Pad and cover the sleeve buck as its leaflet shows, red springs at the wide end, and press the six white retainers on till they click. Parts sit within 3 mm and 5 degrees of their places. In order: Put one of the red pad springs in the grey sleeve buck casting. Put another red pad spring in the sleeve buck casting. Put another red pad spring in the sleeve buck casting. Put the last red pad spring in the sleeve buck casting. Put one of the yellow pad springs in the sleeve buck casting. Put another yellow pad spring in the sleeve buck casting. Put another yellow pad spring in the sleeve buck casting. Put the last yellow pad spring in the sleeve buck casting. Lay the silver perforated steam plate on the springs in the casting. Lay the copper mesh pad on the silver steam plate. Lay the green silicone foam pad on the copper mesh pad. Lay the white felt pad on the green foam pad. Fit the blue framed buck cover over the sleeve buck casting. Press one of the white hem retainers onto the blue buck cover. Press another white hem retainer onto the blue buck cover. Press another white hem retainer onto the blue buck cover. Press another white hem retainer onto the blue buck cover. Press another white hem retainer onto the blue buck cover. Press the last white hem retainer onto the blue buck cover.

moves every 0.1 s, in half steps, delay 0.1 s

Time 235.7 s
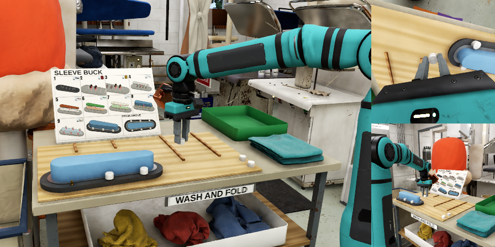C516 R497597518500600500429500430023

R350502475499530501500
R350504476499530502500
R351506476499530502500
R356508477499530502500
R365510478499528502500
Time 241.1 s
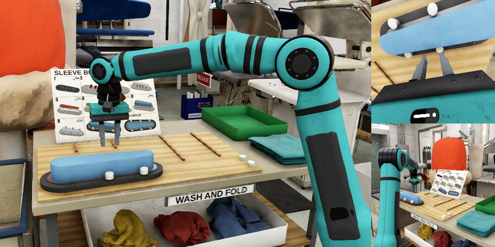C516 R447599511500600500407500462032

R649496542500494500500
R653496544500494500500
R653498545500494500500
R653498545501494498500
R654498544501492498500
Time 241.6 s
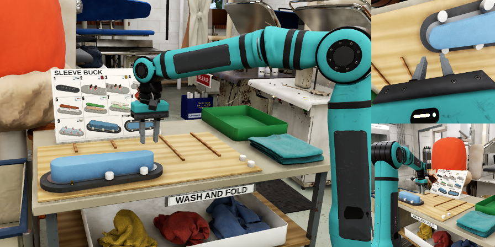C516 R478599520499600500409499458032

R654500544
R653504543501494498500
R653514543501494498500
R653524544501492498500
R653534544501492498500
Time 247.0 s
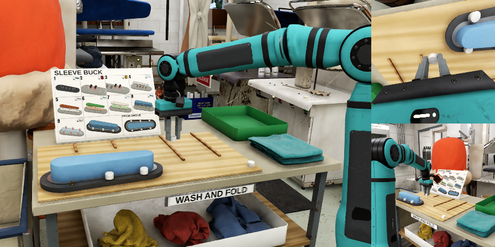C516 R490597523501600501411501455023

R347500452499506502500
R348500452
R348500452499504502500
R349502453499506502500
R349504454499506502500
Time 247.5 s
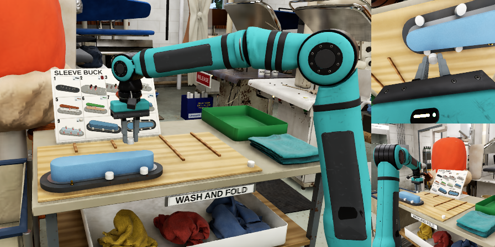C516 R457597513501600501409501458023

R349506456499506502500
R351508456499506502500
R360510457
R383512464499504502500
R412510472499504502500
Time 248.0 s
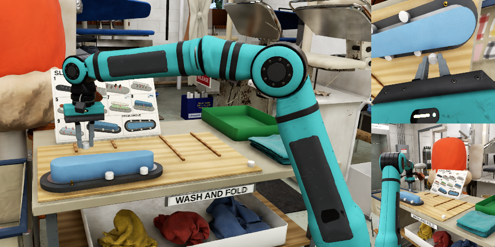C516 R425599503501600501408501462023

R447506483
R473500491
hold
hold
R502498501
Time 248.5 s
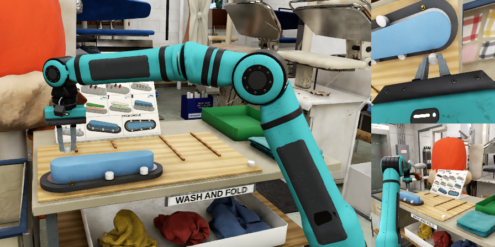C516 R415600500500600500407500463023

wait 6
R504496501
hold
R506496502
R504496501
hold
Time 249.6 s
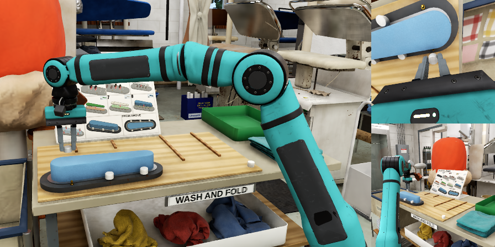C516 R415600500500600500407500463023

hold
R503504499
R503512499
R503528499
R503540499
R503548499
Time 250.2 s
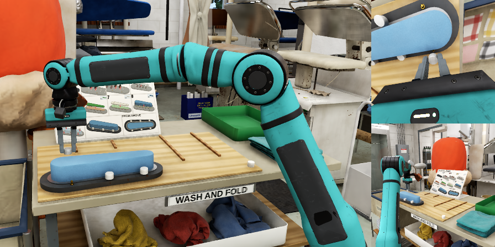C516 R415602500500600500407500463023

R502546501
R504536501
R504528501
R502520501
R502518501
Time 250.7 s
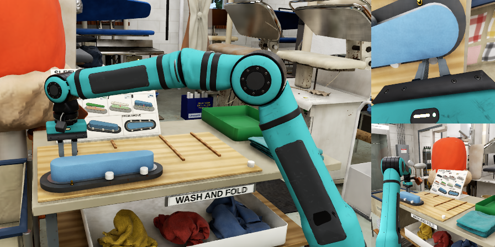C516 R415612500500600500407500463023

hold
R503506499
hold
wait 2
R504500501500500500514
R502498501500500500509
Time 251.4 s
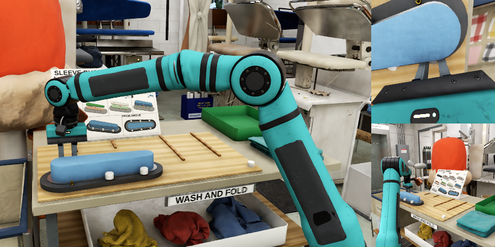C516 R415614500500600500407500463023

R502496501
R503492499
R503486499
R503474499
R502450501
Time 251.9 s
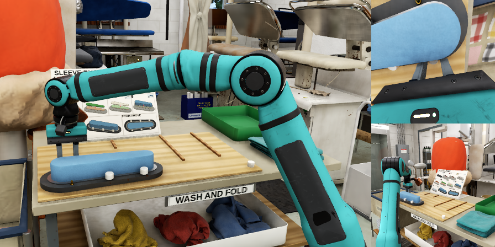C516 R415614500500600500407500463032

R504426501
R506422500
R510432502
R526456504
R552476510500498500500
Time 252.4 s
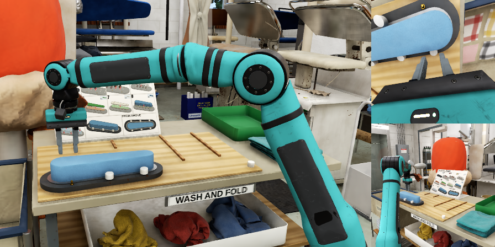C516 R416601500500600500407500463032

R588490517
R617496525500496500500
R641496529500496500500
R651496531500494500500
R656496530500494500500
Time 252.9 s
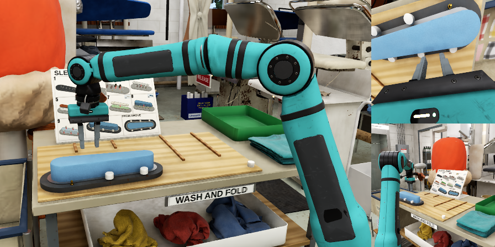C516 R434599504500600500408500461032

R656496532500494500500
R657496531501494498500
R657498531
R658498531501496498500
R657498532501494498500
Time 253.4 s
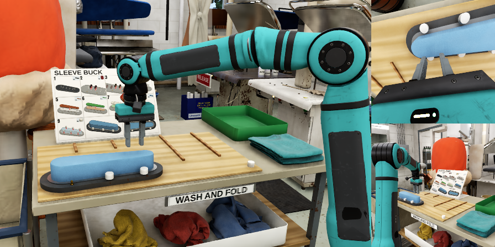C516 R467599511499600500410499457032

R657496532
R656496531501494498500
R657498531500494500500
R657502530500494500500
R657512532501494498500
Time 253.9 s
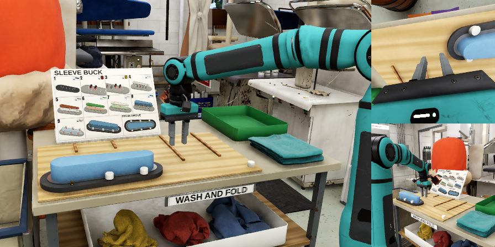C516 R501599518499600500411499454032

R656524531
R656536532501494498500
R655542530
R653546531501494498500
R645546528
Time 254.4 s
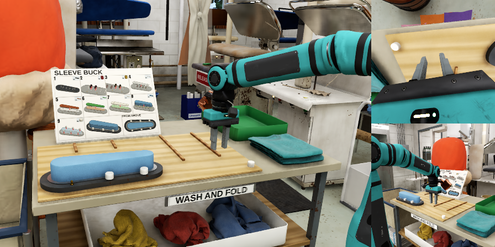C516 R535605524499600499413499450032

R623542523501496498500
R595536519501496498500
R560526513
R531516507
R512506503
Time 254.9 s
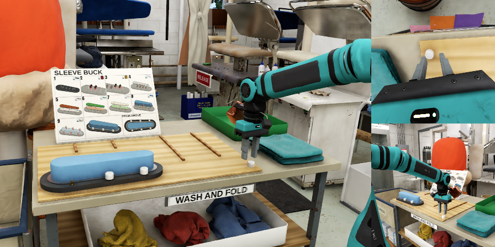C516 R559614529499600499415499448032

hold
hold
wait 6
R499498497
hold
hold
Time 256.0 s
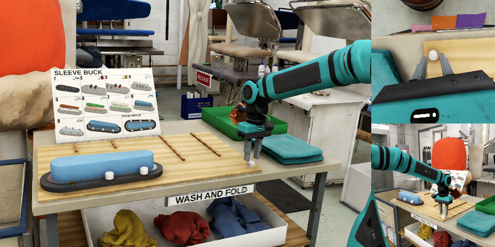C516 R560615530500600500415500448032

R499498497
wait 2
R501508498
R501516498
R501522498
R501522498
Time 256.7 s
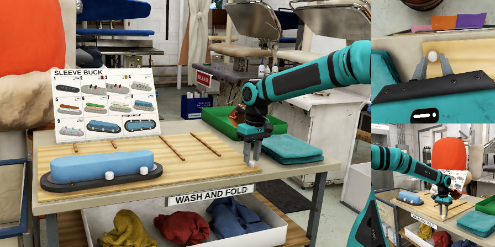C516 R560617529500600500415500448032

R501514498
R501506498502500501485
hold
hold
hold
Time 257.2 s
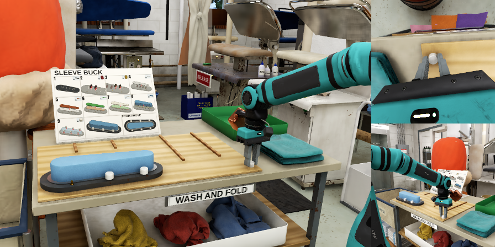C516 R560619529500600500415500448023

hold
R501498498500500500492
hold
R501490498
R498478496
R484450492
R464424485500502500500
R432406473
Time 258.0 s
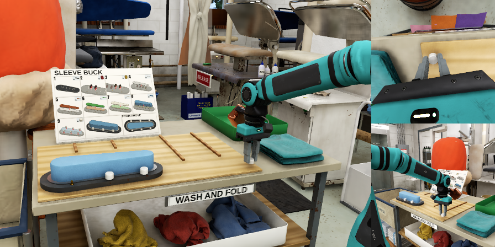C516 R559614529500600500415500448023

R403404460500504500500
R378422448500504500500
R362446442500506500500
R355472439497506501500
R353488439497506501500
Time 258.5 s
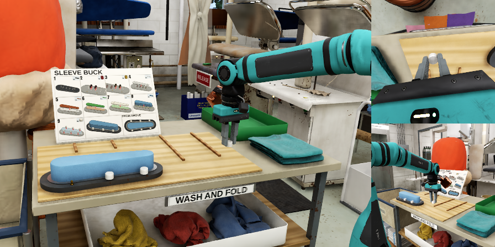C516 R536598520501600501413501451023

R353496439
R353500439499506502500
R351500439
R352500438499506502500
R352500438499506502500
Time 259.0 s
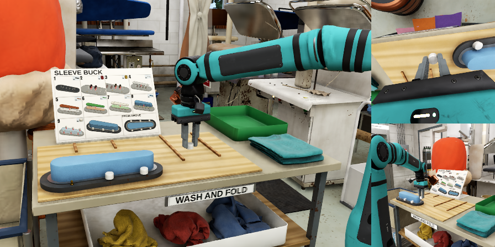C516 R504597507501600501411501454023

R354500438499506502500
R353500440499506502500
R354500439499506502500
R351500440499506502500
R352502439499506502500
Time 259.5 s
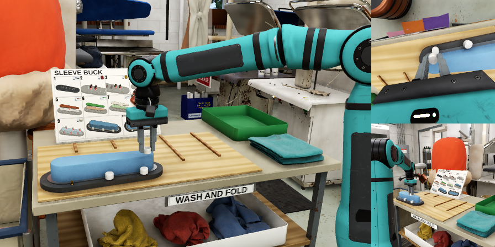C516 R472597494501600501409501458023

R354504440
R355508442499506502500
R357510442
R364512446499506502500
R385512454
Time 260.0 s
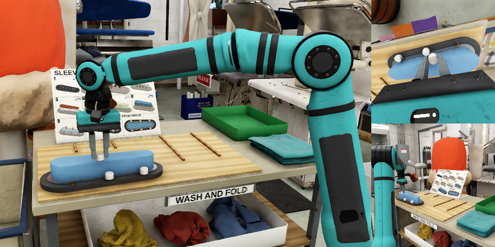C516 R440598481501600501408501461023

R413510464
R448506479499502502500
R474502490
hold
hold
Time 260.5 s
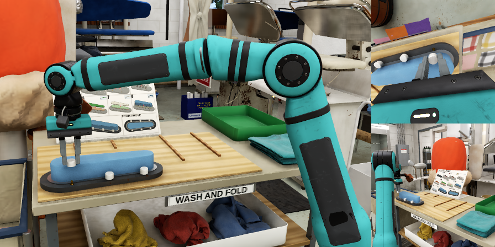C516 R425600475500600501407501463023

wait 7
R504496501
hold
hold
R504504501
R504514501
R502530501
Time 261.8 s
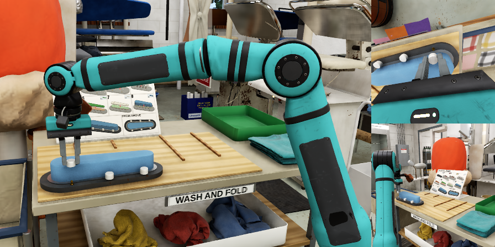C516 R425601475500600500407500463023

R502540501
R502546501
R502544501
R503536499
R503526499
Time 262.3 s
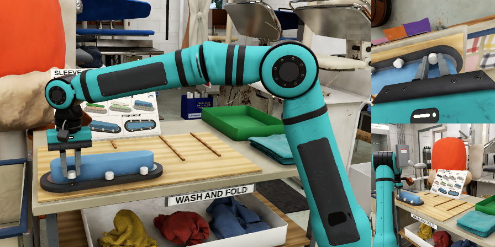C516 R425610475500600500407501463023

R503520499
R504518501
R504512501
hold
hold
hold
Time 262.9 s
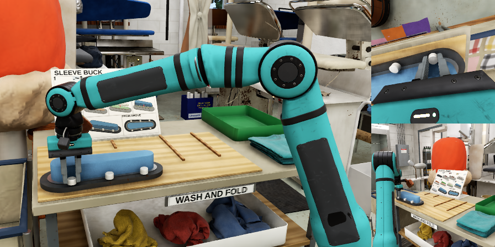C516 R425614475500600500407500463023

hold
R504500501500500500515
R504498501500500500509
hold
R503492499
R503484499
R503474499
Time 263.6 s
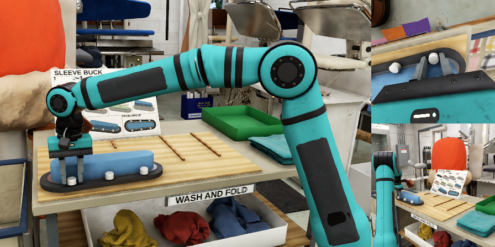C516 R425614475500600500407500463032

R503448499
R502424501
R503402503
R506392511
R512390530
